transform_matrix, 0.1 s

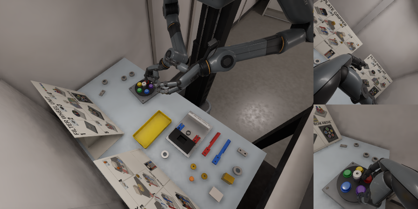R 403 -21 950, 41 13 -90, 16 -98 -7, 22, tips 17 20 124, 26 72 125, 6 44 70, -13 41 62. L 471 181 1231, 44 -89 -9, -84 -45 29, 96, tips 17 13 122, 29 -106 123, 6 -107 125, -18 -107 121. Camera 718 485 1643, -29 -44 -85, -77 64 -6
right matrix: 0.898 0.163 0.409 0.403 0.118 -0.984 0.134 -0.021 0.424 -0.072 -0.903 0.950; gripper: 0.022; thumb: 0.017 0.020 0.124; index: 0.026 0.072 0.125; middle: 0.006 0.044 0.070; ring: -0.013 0.041 0.062
left matrix: 0.302 -0.845 0.442 0.471 0.051 -0.449 -0.892 0.181 0.952 0.292 -0.092 1.231; gripper: 0.096; thumb: 0.017 0.013 0.122; index: 0.029 -0.106 0.123; middle: 0.006 -0.107 0.125; ring: -0.018 -0.107 0.121

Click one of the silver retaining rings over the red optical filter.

right matrix: 0.896 0.167 0.412 0.419 0.121 -0.983 0.136 -0.043 0.428 -0.072 -0.901 0.984; gripper: 0.020; thumb: 0.017 0.021 0.124; index: 0.025 0.071 0.125; middle: 0.006 0.044 0.074; ring: -0.013 0.040 0.066
left matrix: 0.302 -0.844 0.443 0.471 0.051 -0.449 -0.892 0.180 0.952 0.292 -0.093 1.231
